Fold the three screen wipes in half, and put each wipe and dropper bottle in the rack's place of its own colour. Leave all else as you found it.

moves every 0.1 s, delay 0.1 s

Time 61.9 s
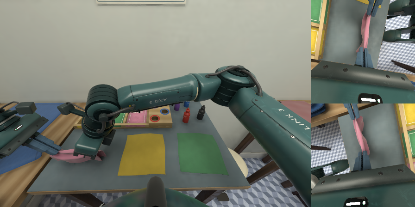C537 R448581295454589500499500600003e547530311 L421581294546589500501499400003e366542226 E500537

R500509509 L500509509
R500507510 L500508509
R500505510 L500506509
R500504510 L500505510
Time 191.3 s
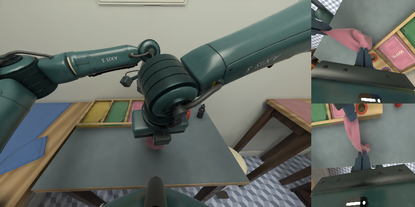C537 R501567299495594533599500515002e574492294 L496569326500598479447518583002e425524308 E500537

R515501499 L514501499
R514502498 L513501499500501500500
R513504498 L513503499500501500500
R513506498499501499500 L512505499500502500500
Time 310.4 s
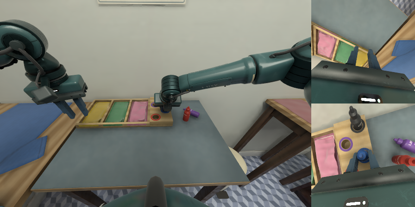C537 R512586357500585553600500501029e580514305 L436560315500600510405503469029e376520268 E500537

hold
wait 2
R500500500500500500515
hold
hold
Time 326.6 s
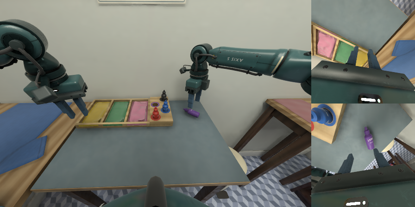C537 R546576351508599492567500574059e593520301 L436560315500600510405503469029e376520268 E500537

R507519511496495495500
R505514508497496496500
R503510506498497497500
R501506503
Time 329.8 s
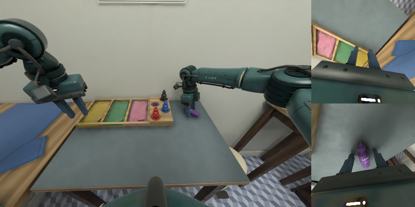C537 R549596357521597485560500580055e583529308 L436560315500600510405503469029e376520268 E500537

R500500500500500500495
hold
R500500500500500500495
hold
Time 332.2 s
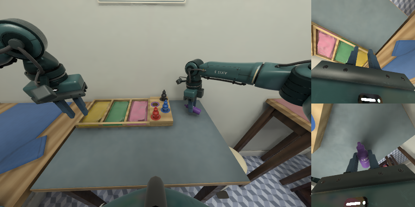C537 R548589356512599491560500580029e590525304 L436560315500600510405503469029e376520268 E500537

R498491502508500512500
R498493502509500513500
R497494502510499513500
R497495502509499513500
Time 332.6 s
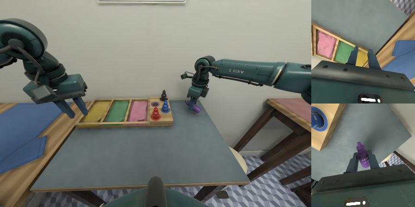C537 R547586357495600504559500581029e600525299 L436560315500600510405503469029e376520268 E500537

R497496502509500513500
R498497502509500513500
R498498502509499512500
R498499501508499512500
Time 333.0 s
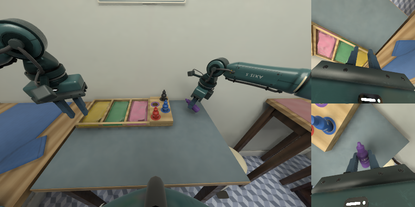C537 R546584358476595518559500581029e609529292 L436560315500600510405503469029e376520268 E500537

R498498501509499512500
R498498501509500512500
R498498502508500512500
R498499502508499512500e513508485
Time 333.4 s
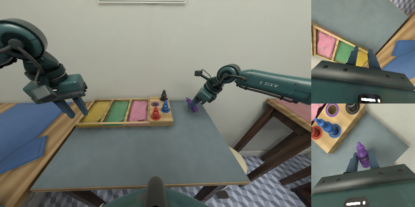C537 R545583358460587529558499582029e616533286 L436560315500600510405503469029e376520268 E500537

R498498501508499512500
R498498501508499512500
R498498501508499512500
R498497501509500512500
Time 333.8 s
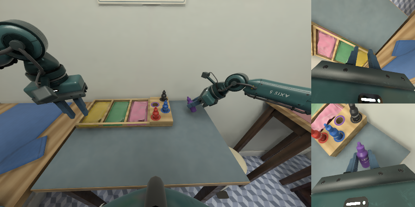C537 R544583359445574538557500582029e621538280 L436560315500600510405503469029e376520268 E500537

R498497501509500512500
R498498501508499512500
R499501501508499512500
R499503501508500512500
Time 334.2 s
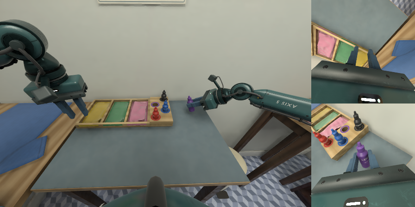C537 R543581360433558546556500583029e625543274 L436560315500600510405503469029e376520268 E500537

R499505501508500513500
R498505501508499512500
R499506501508500511500
R500505501507500509500
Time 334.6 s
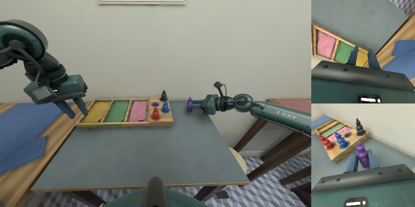C537 R542583360424539551556500583029e626551270 L436560315500600510405503469029e376520268 E500537

R500505500505500507500
R499503500504500505500
hold
hold
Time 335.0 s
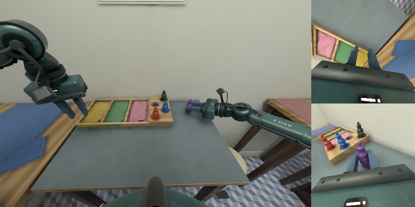C537 R542585360420527554556500583029e626559267 L436560315500600510405503469029e376520268 E500537

hold
R500501500500499501500
R500502500
R500502500501500502500
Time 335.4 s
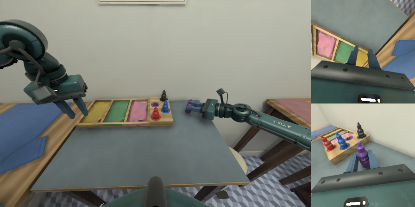C537 R542585360420525554556500583029e626560267 L436560315500600510405503469029e376520268 E500537

R500502500
R500503500502500502500
R500502500
R500503500501500501500
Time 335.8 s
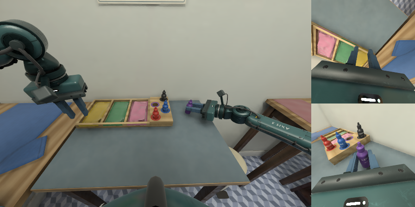C537 R542586360419523554556500583029e625562267 L436560315500600510405503469029e376520268 E500537

R500502500
R500503500
R500502500
R500503500
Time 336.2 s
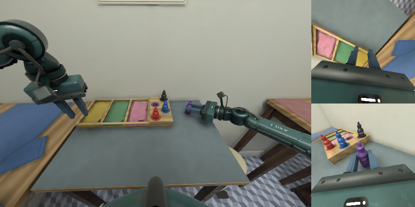C537 R542587360419521554555499583029e625564266 L436560315500600510405503469029e376520268 E500537

R500500500
hold
hold
hold
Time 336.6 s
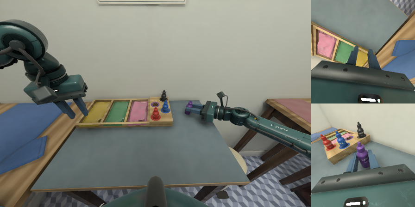C537 R542587360419521554555499583029e625564266 L436560315500600510405503469029e376520268 E500537

hold
hold
R500500500500500500523
hold
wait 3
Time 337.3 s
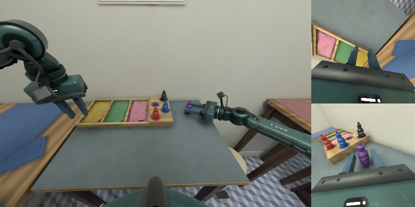C537 R542587360419521554555499583050e625564266 L436560315500600510405503469029e376520268 E500537

hold
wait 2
R500500500499500499500
R499500500498500497500
R499501500496500495500
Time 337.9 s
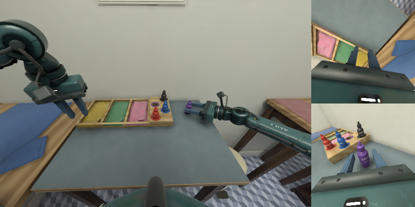C537 R542587360419523554555500583052e625563266 L436560315500600510405503469029e376520268 E500537

R499501500495501493500
R500500500494501492500
R500500500494502491500
R500501500493502491500
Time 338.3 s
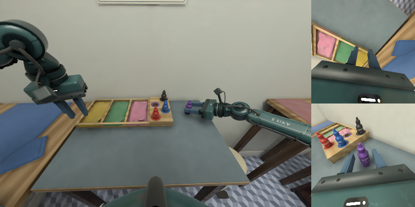C537 R541587360423535553556500583052e626556269 L436560315500600510405503469029e376520268 E500537

R500500500493502491500
R501500500493502491500
R501500500493503491500
R500501500493503491500
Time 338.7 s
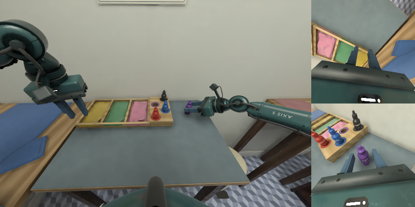C537 R542588360430550551559500581052e625546273 L436560315500600510405503469029e376520268 E500537

R500501500493503491500
R501501500493504491500
R500501500493505492500
R500501500493505492500
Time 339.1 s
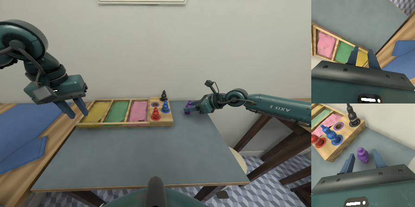C537 R542588360439562549563500578052e624540276 L436560315500600510405503469029e376520268 E500537

R501501501493505492500e492486511
R501500501493505492500
R500500500493506492500
R500501500492506492500
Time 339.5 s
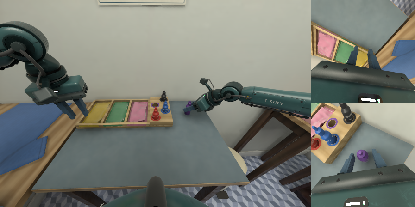C537 R542589361452575546569500572052e620535281 L436561315500600510405503469029e376520268 E500537

R501501500492506493500
R501500500493506494500
R501501500493507494500
R500501500493507494500
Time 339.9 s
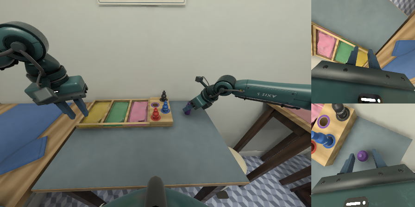C537 R543589360464584541576500565052e616531285 L436561315500600510405503469029e376520268 E500537

R500501499493507494500
R501501499493507495500
R501501499493508495500
R500501499493508496500
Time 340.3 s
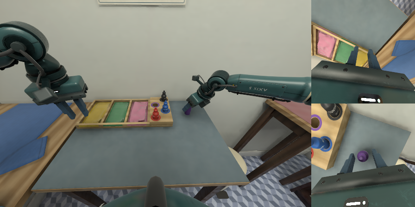C537 R543590360475590535582500557052e612528290 L436561315500600510405503469029e376520268 E500537

R501500500493508496500
R501500500494509496500
R500500500494509496500
R500500499494509497500
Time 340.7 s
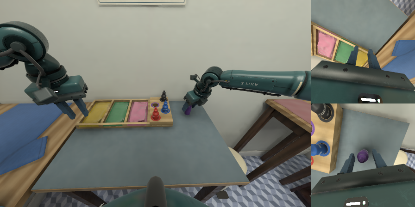C537 R543590360485594529589500546052e607526293 L436561315500600510405503469029e376520268 E500537

R501500499495508498500
R500501500497506499500
R500501500498504499500
Re496496501
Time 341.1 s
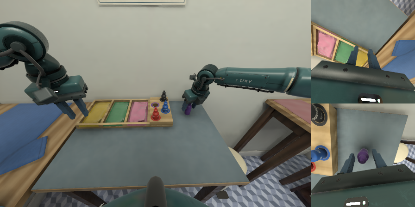C537 R544590360490597524593500536052e604525296 L436561315500600510405503469029e376520268 E500537

hold
hold
hold
R500500500500500500496
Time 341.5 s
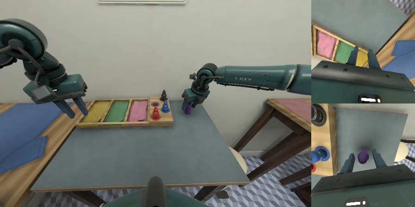C537 R544589360491597524594500535052e603523296 L436560315500600510405503469029e376520268 E500537

hold
R500500500500500500496
hold
R500500500500500500496
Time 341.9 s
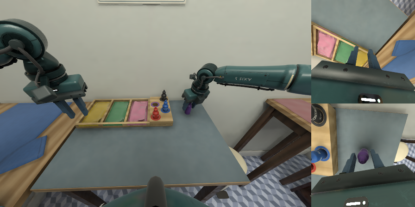C537 R544589360491597524594500535044e603523296 L436560315500600510405503469029e376520268 E500537

hold
R500500500500500500496
hold
R500500500500500500496
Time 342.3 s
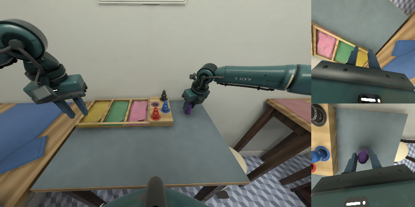C537 R544589360491597524594500535036e603523296 L436560315500600510405503469029e376520268 E500537

hold
R500500500500500500496
hold
R500500500500500500496
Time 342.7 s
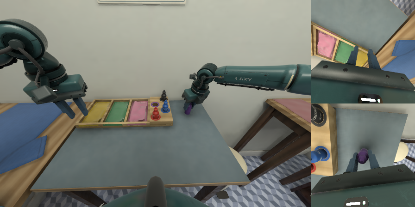C537 R544589360491597524594500535029e603523296 L436560315500600510405503469029e376520268 E500537

hold
R500500500500500500496
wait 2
R500497500
R500493500499501500500
R499488501
R498485502500501500500
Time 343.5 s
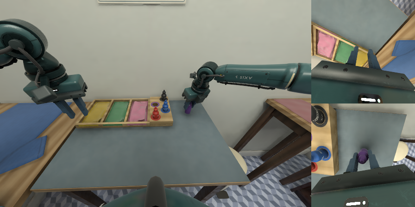C537 R544587360491597523594500535029e603522296 L436560315500600510405503469029e376520268 E500537

R497482502500502500500
R495481503500504500500
R492480506500505499500
R489480508500506500500
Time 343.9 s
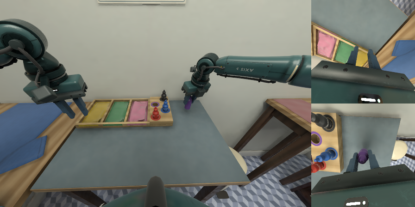C537 R542580361492597524595500531029e601519296 L436560315500600510405503469029e376520268 E500537

R487481508500506500500
R487484507500506500500
R485486507500506500500
R483488507500507500500
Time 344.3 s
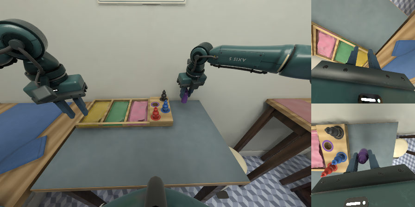C537 R537572364494597524598500522029e595516299 L436560315500600510405503469029e376520268 E500537

R481489507501507500500
R481490506501506500500
R481492505500506500500
R479493505500506500500
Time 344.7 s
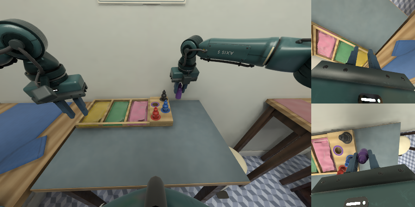C537 R529568367497597525599500513029e587513302 L436560315500600510405503469029e376520268 E500537

R478495504500506500500
R479496503500505500500
R479498502500504500500
R477500501
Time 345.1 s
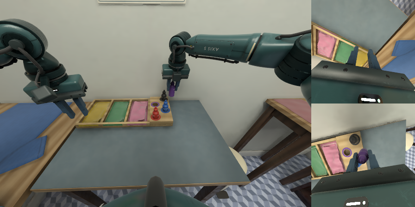C537 R521566368499597525600500505029e577512305 L436560315500600510405503469029e376520268 E500537

R476502500500502500500
R477503501
R478504501501501500500e480499503
R478504500501501500500
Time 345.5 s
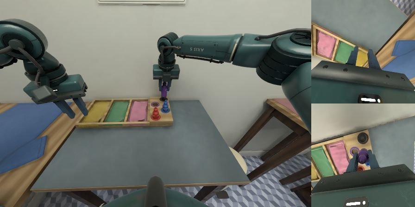C537 R510567369500597524600500502029e568513307 L436560315500600510405503469029e376520268 E500537

R480506500
R483510499
R486515499
R489519498
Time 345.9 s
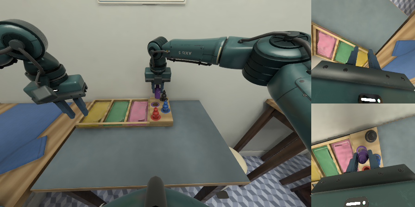C537 R502570368500597525600500501029e561513308 L436560315500600510405503469029e376520268 E500537

R493519499
R497517499
R499512500
R500508501
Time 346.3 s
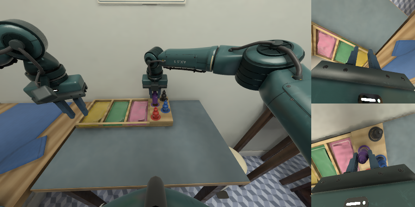C537 R499578368500597525600500501029e559517309 L436560315500600510405503469029e376520268 E500537

R500505500
R500502500
hold
R500499500499500500500
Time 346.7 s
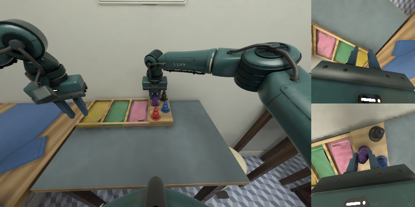C537 R499580368500597525600500501029e559518309 L436560315500600510405503469029e376520268 E500537

hold
R500500500
hold
R501501500
R501502499
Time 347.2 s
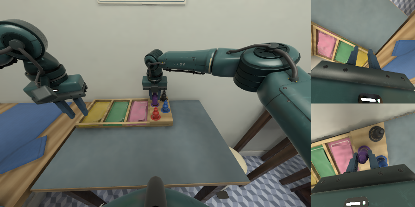C537 R499579368500597524600500501029e559518310 L436560315500600510405503469029e376520268 E500537

R501504499
R500505500
R500506501
R500506500
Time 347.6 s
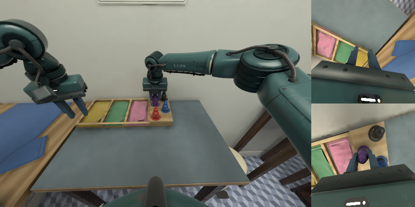C537 R499581368500597524600500501029e559519310 L436560315500600510405503469029e376520268 E500537

R501506500
R501506500
R500506500
R500505500
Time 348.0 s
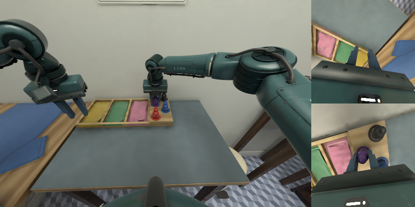C537 R499584368500597524600500501029e559520310 L436560315500600510405503469029e376520268 E500537

R500505500
R500505500
R500506500
R500505500
